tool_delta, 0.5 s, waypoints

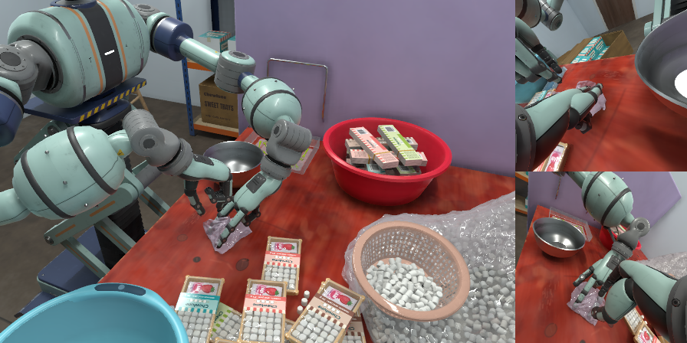R -93 480 602, 0 100 0, 88 0 48, 12, tips 15 28 125, 15 66 126, 6 43 75, -10 40 66. L -9 580 662, 11 99 4, 87 -12 48, 0, tips 56 -103 75, 27 -145 95, 6 -40 64, -17 -146 96. Camera 575, 0 55 83, 100 0 0

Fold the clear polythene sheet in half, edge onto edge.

R500483509500500500501t500500500i500500500m500500500r500501499 L500515494498500500501i500502502m500501500r500502502
